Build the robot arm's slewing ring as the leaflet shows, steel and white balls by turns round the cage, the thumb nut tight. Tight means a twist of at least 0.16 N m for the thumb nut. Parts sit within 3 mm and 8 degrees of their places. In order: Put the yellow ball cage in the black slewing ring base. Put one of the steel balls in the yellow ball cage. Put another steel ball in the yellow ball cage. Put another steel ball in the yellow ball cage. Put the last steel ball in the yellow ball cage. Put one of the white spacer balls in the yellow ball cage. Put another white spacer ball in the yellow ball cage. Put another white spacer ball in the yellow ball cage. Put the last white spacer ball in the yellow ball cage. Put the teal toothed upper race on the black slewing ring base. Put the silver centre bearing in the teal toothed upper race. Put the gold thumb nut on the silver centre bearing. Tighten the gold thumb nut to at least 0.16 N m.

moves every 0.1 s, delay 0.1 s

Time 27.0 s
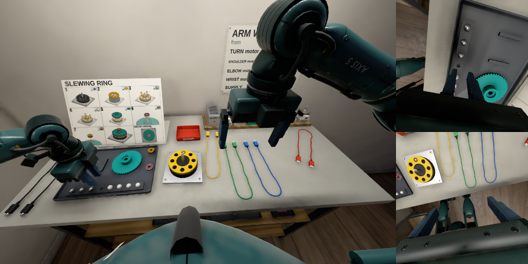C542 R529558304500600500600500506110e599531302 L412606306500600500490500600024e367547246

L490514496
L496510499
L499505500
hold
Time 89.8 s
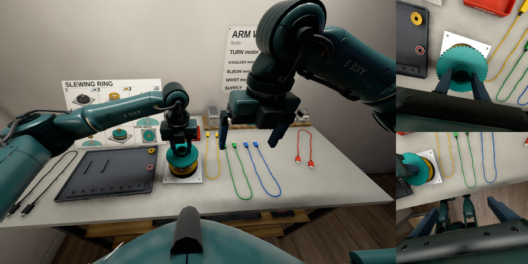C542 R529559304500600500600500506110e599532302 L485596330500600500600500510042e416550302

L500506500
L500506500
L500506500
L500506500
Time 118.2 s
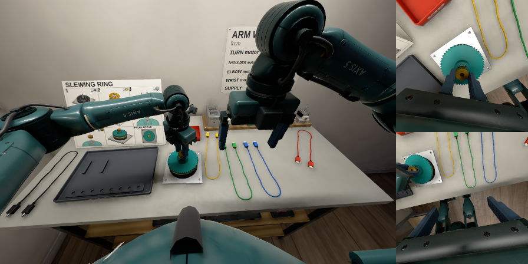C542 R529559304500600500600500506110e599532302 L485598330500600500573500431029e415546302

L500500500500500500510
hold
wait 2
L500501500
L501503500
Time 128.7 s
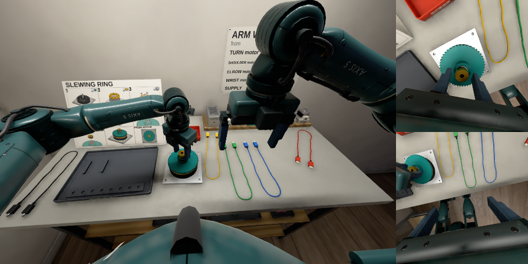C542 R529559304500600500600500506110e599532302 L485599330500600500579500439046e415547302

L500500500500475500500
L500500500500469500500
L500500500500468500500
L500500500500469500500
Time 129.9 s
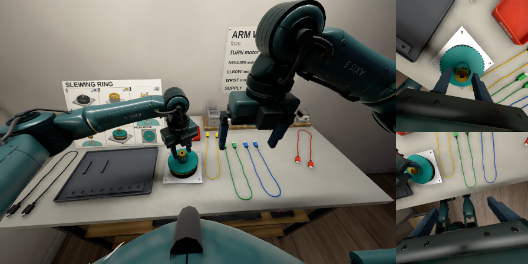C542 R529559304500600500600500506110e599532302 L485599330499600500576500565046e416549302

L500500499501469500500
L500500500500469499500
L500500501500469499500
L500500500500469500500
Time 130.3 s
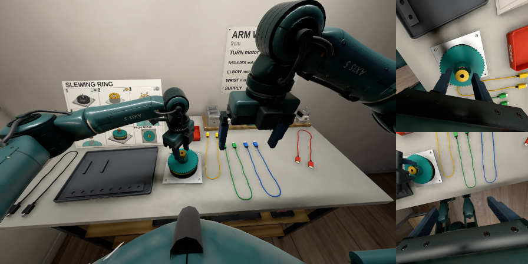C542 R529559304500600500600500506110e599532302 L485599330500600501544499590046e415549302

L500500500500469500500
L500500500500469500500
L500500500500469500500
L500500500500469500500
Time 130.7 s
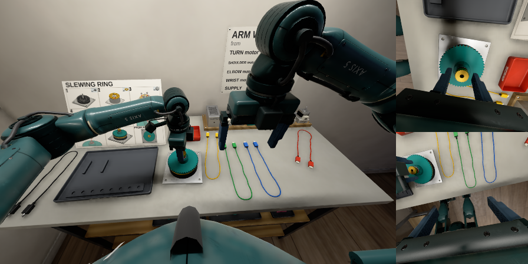C542 R529559304500600500600500506110e599532302 L485599330500600501500499600046e416550302

L500500500500469500500
L500500500500469500500
L500500500500469500500
L500501500500468500500
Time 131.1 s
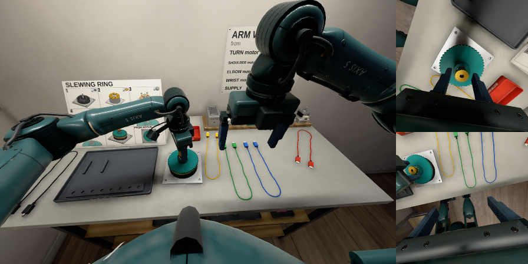C542 R529559304500600500600500506110e599532302 L485599330499600500455499589046e416551302

L500501500500468500500
L500500500500472500500
L500499500500483500500
hold
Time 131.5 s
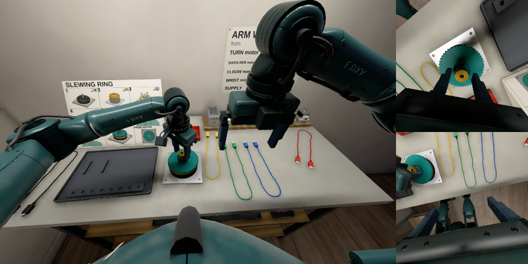C542 R529559304500600500600500506110e599532302 L485599330499600500421499561046e416553301

hold
hold
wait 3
L501500500500500500493
hold
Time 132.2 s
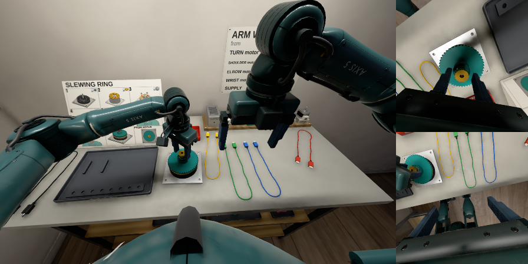C542 R529559304500600500600500506110e599532302 L485599330499600500421499561046e416553301

L500500500500500500493
L499500500500500500493
L500500500500500500493
L500500500500500500493
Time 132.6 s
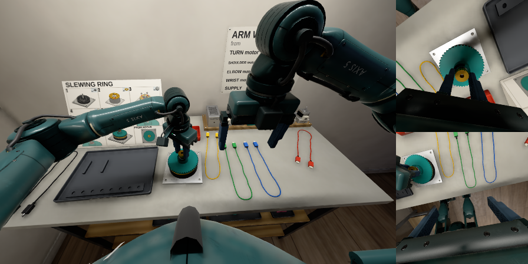C542 R529559304500600500600500506110e599532302 L485599330499600500421500561030e416553301

hold
hold
L500500500500500500493
L500500500500500500504
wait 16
L500500500500504500500
L500500500500518500500
L500500500500532500500
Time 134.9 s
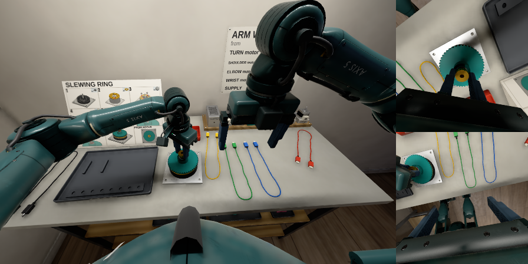C542 R529559304500600500600500506110e599532302 L485599330499600500424499565030e416552301

L500500500500539500500
L500500500500540500500
L500500500500541500500
L500500500500541500500
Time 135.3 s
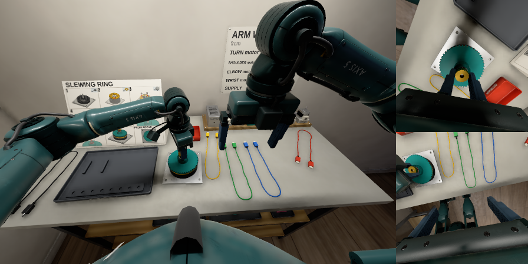C542 R529559304500600500600500506110e599532302 L485599330499600500464499593030e416551302

L500500500500540500500
L500500500500540500500
L500500500500540500500
L500500500500541500500
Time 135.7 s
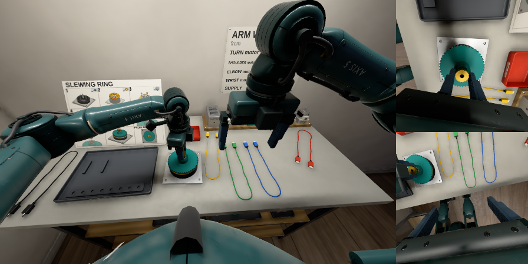C542 R529559304500600500600500506110e599532302 L485599330500600501523499597030e416550302

L500500500500541500500
L500500500500540500500
L500500500500540500500
L500500500500540500500
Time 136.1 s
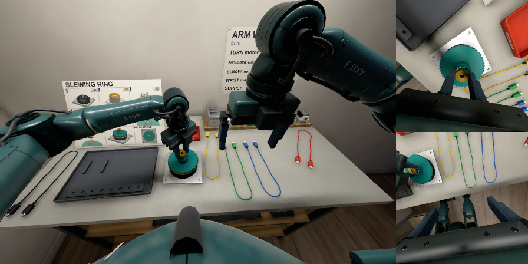C542 R529559304500600500600500506110e599532302 L485599330500600501574499567030e415549302

L500500500500540500500
L500500500500541501500
L500500500500541501500
L500500500500541500500
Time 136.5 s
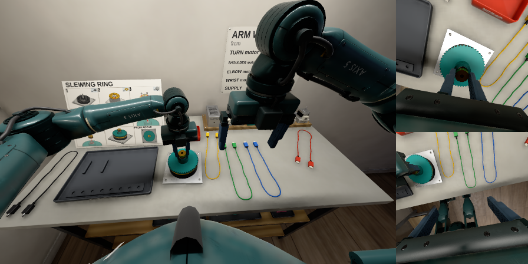C542 R529559304500600500600500506110e599532302 L485599330500600501599500514030e415547302

L500500500500540500500
L500500500500540500500
L500500500500537500500
L500500500500522500500
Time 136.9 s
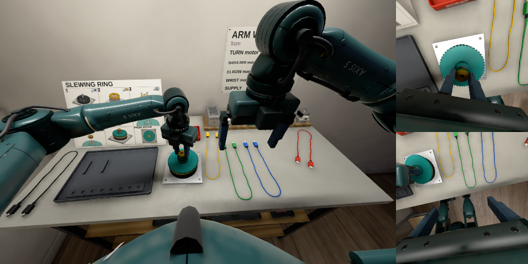C542 R529559304500600500600500506110e599532302 L485599330500600500590500456030e415547302

L500500500500508500500
hold
hold
L500500500500500500516
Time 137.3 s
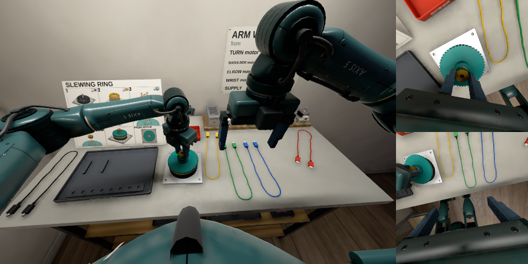C542 R529559304500600500600500506110e599532302 L485599330501600500579500439030e415546302

hold
hold
hold
hold
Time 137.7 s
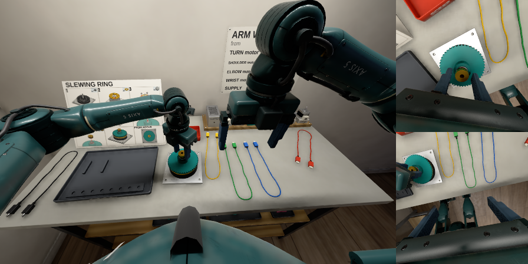C542 R529559304500600500600500506110e599532302 L485599330501600500579500439046e415546302

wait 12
L500500500500497500500
L500500500500486500500
L500500500500475500500
L500500500500469500500
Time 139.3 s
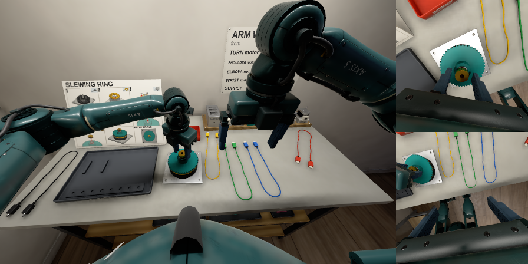C542 R529559304500600500600500506110e599532302 L485599330500600500587500450046e415547302

L500500500500468500500
L500500500500469500500
L500500500500469500500
L501500500500469500500
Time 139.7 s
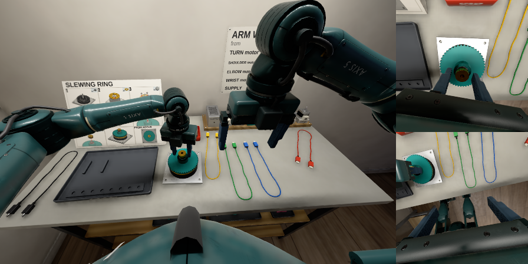C542 R529559304500600500600500506110e599532302 L485599330500600501600500494046e415547302

L501500500500469500500
L500500500500469500500
L499500500500469500500
L499500500501469500500
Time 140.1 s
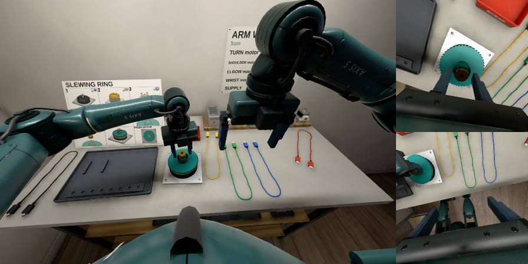C542 R529559304500600500600500506110e599532302 L485599330500600501594500534046e415548302

L499500500501469500500
L500500500500469499500
L500500500500469499500
L500500501500469500500
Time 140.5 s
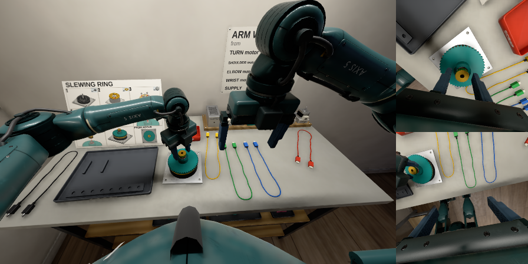C542 R529559304500600500600500506110e599532302 L485599330500600501564499577046e415549302

L500500500500468500500
L501500500500468500500
L500500500500469500500
L500500500500469500500
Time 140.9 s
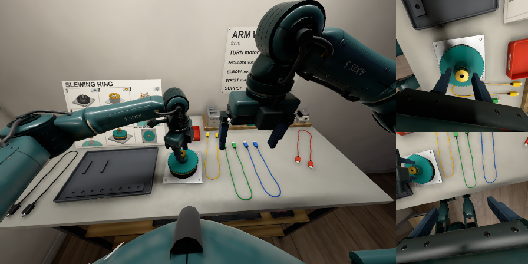C542 R529559304500600500600500506110e599532302 L485599330500600501528499596046e415550302

L500500500500469500500
L500500500500469500500
L500500500500469500500
L500500500500469500500
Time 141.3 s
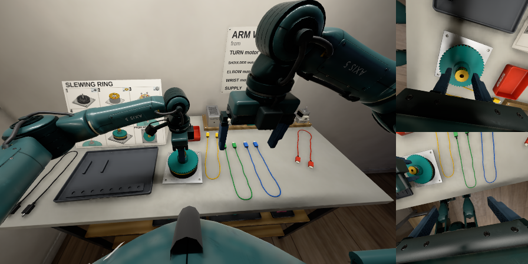C542 R529559304500600500600500506110e599532302 L485599330499600501477499597046e416551302

L500500500500469500500
L500500500500469500500
L500500500500469500500
L500500499500472500500
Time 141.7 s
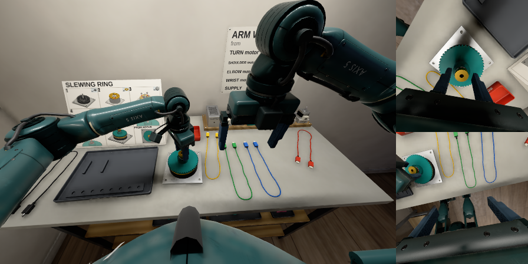C542 R529559304500600500600500506110e599532302 L485599330499600500440499580046e416552302

L500500499500483500500
hold
hold
hold
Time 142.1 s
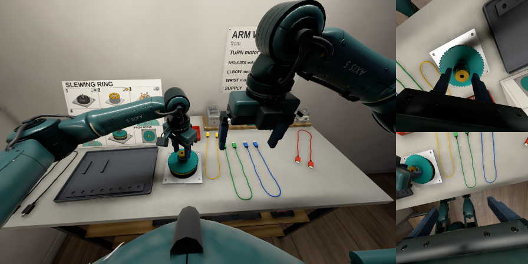C542 R529559304500600500600500506110e599532302 L485599330499600500421499561046e416552301

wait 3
L500500500500500500493
hold
L500500500500500500493
hold
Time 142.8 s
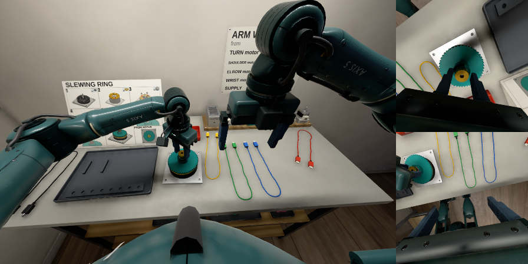C542 R529559304500600500600500506110e599532302 L485599330499600500421499561039e416552301

L500500500500500500493
hold
L500500500500500500493
hold
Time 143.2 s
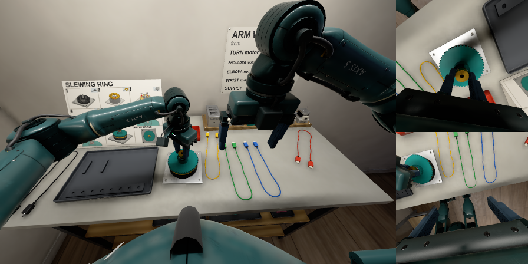C542 R529559304500600500600500506110e599532302 L485599330499600500421499561030e416552302

hold
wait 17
L500500500500504500500
L500500501500518500500
L500500501500532500500
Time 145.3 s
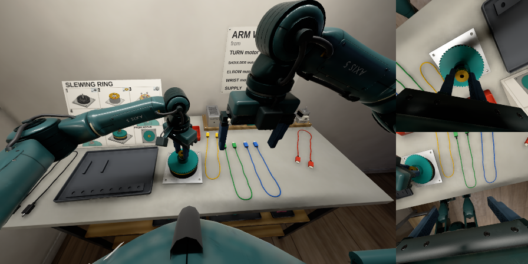C542 R529559304500600500600500506110e599532302 L485599330499600500424499566029e416552302

L500500501500539500500
L500500500500541500500
L500500500500541500500
L500500500500540500500
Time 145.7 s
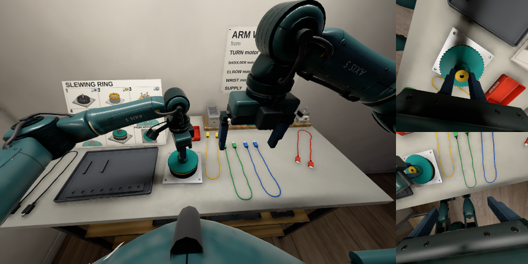C542 R529559304500600500600500506110e599532302 L485599330499600500472499596029e416551302

L500500500500540500500
L500500500500540500500
L500500500500540500500
L500500500500540500500
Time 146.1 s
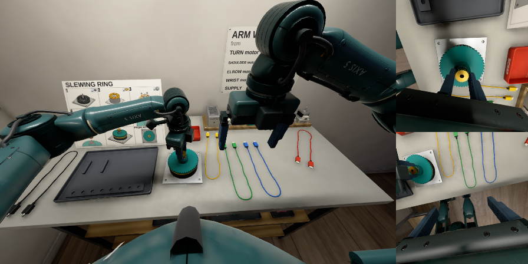C542 R529559304500600500600500506110e599532302 L485599330499600501531499595029e415550302

L500500500500541500500
L500500500500541500500
L500500500500540500500
L500500500500540500500
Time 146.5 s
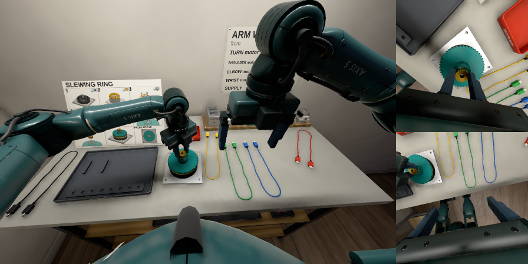C542 R529559304500600500600500506110e599532302 L485599330500600501583499555029e415548302

L500500500500541500500
L500500500500540500500
L500500500500540500500
L500500500500540501500
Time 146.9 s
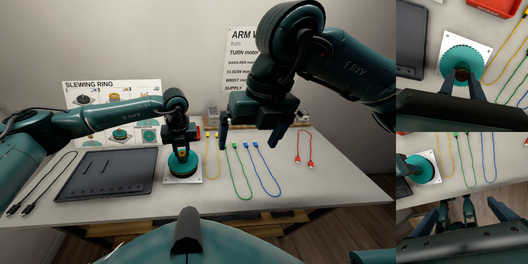C542 R529559304500600500600500506110e599532302 L485599330501600501600499499029e415547302

L500500500500541501500
L500500500500540500500
L500500500500537500500
L500500500500522500500
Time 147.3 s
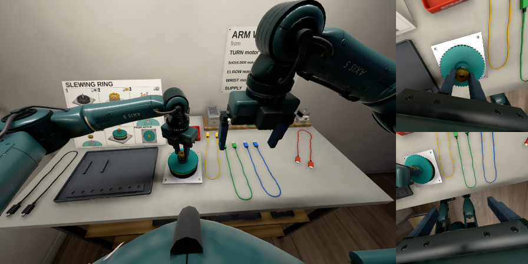C542 R529559304500600500600500506110e599532302 L485599330501600500583500444029e415546302

L500500500500508500500
hold
hold
L500500500500500500516
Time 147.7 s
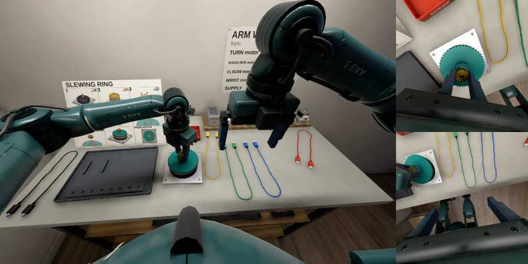C542 R529559304500600500600500506110e599532302 L485599330501600500579500438029e415546302

hold
hold
hold
hold
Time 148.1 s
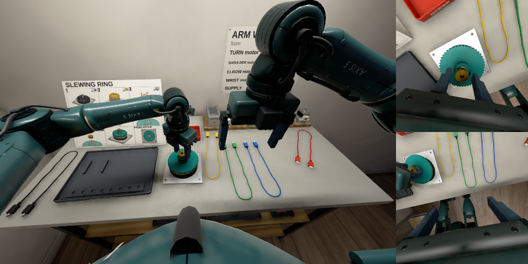C542 R529559304500600500600500506110e599532302 L485599330501600500579500438045e415546302

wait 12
L500500500500497500500
L500500500500486500500
L500500500500475500500
L500500500500469500500
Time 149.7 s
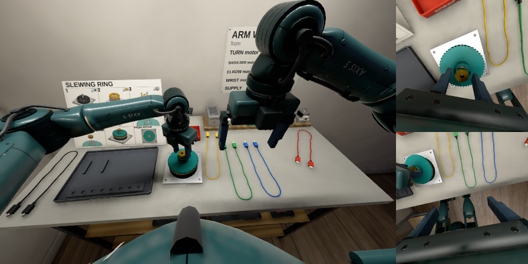C542 R529559304500600500600500506110e599532302 L485599330501600501587500450045e415546302

L500500500500469500500
L500500500500469500500
L500500500500469500500
L500500500500468500500
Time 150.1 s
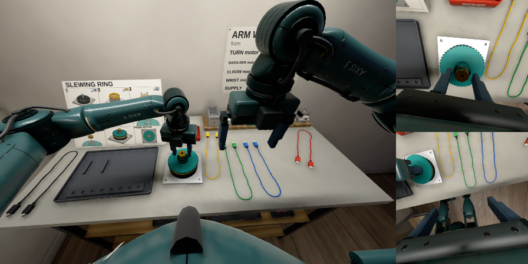C542 R529559304500600500600500506110e599532302 L485599330500600501600500494045e415547302

L500500500500469500500
L500500500500469500500
L500500500501469500500
L500500500501469500500
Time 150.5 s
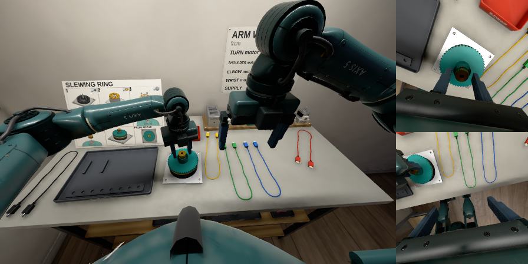C542 R529559304500600500600500506110e599532302 L485599330500600501592500540045e415548302

L500500499500469499500
L500500499500468499500
L500500500500469500500
L500500500500469500500
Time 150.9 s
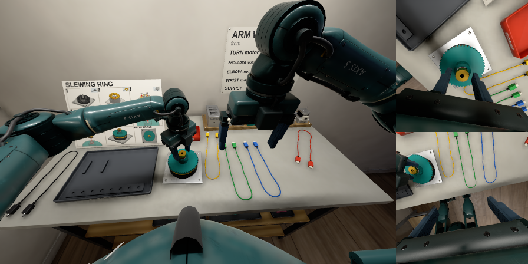C542 R529559304500600500600500506110e599532302 L485599330500600502564499577045e415549302

L500500500500469500500
L499500500500469500500
L500500501500469500500
L500500501500468500500
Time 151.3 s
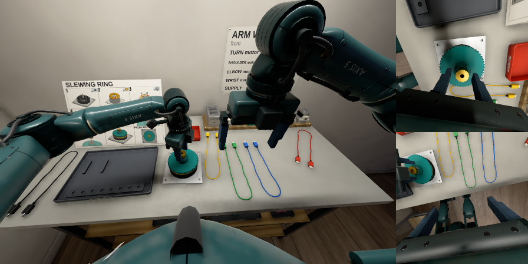C542 R529559304500600500600500506110e599532302 L485599330499600501523499597045e415549302

L500500500500469500500
L500500500500469500500
L500500500500469500500
L500500500500469500500
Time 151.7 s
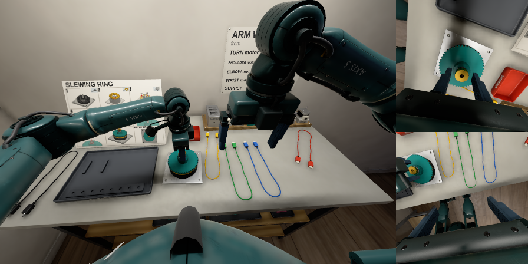C542 R529559304500600500600500506110e599532302 L485599330499600501477499597045e416550302

L500500500500469500500
L500500500500469500500
L500500500500469500500
L500500499500472500500
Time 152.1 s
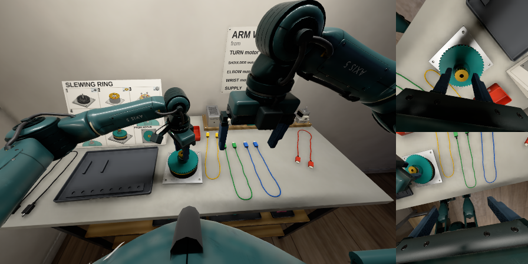C542 R529559304500600500600500506110e599532302 L485599330499600500436499577045e416551302

L500500499501482500500
hold
hold
hold
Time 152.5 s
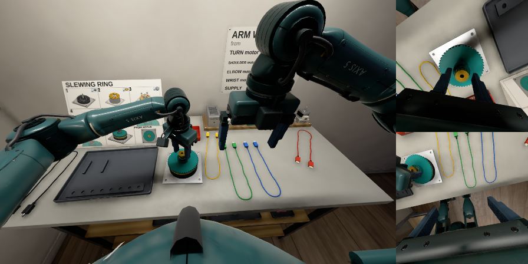C542 R529559304500600500600500506110e599532302 L485599330499600501421499561045e416552302

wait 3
L500500501500500500493
hold
hold
L501500500500500500493
hold
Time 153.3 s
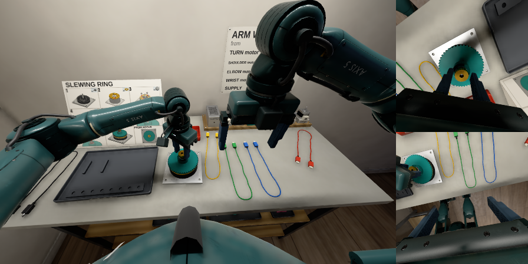C542 R529559304500600500600500506110e599532302 L485599330499600501421499561038e416552302

L500500500500500500493
hold
hold
hold
L500500500500500500493
L500500500500500500504
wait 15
L499500500500504500500
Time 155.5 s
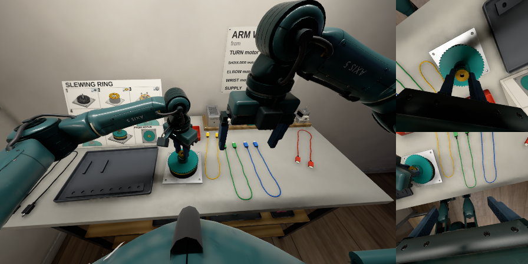C542 R529559304500600500600500506110e599532302 L485599330499600501421499561030e416552302

L500500499499518500500
L500500499499533500500
L500500499500539500500
L500500500500540500500
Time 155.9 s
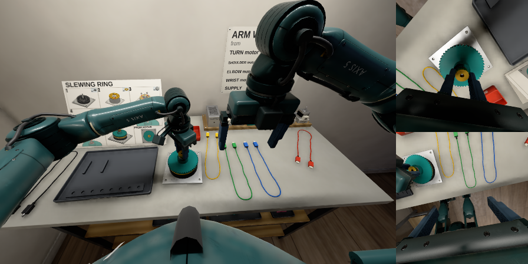C542 R529559304500600500600500506110e599532302 L485599330499600501439499579030e416551302

L500500500500541500500
L500500500500541500500
L499500500500540500500
L499500500500540500500
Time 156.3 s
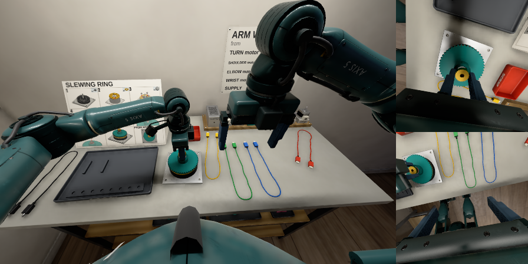C541 R530559305500600500600500506110e600532303 L486599331499600501495499600030e417550303

L499500500500540501500
L500500500500540501500
L500500500500540501500
L500500500500541500500
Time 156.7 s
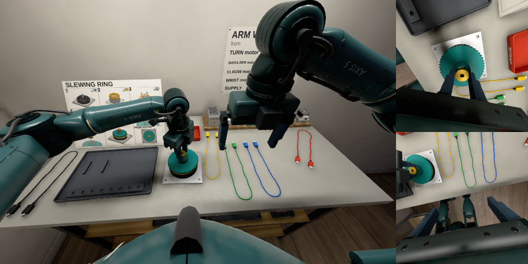C542 R529559304500600500600500506110e599532302 L485599330500600502557499582030e415548302

L500500500500541500500
L499500500500541500500
L499500500500540500500
L500500500500540501500
